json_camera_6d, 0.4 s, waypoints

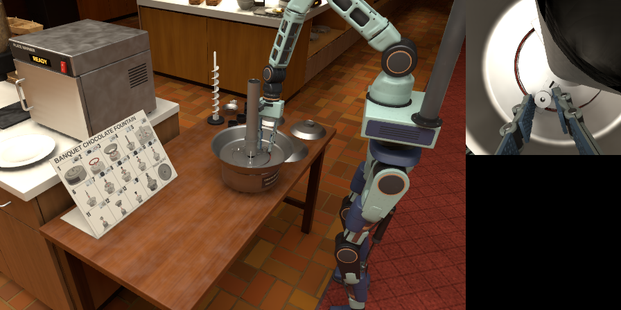R 128 -40 1500, -9 93 35, -94 -20 29, 31. Base. Camera 923, 1 -84 -54
{"arm": {"position": [0.128, -0.040, 1.500], "rotation": [-0.342, 0.305, -0.889, -0.935, -0.201, 0.291], "gripper": 0.031}, "base": [0.000, 0.000, 0.000]}

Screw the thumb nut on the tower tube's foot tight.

{"arm": {"position": [0.128, -0.040, 1.501], "rotation": [-0.343, 0.305, -0.888, -0.935, -0.203, 0.291], "gripper": 0.031}, "base": [0.000, 0.000, 0.000]}
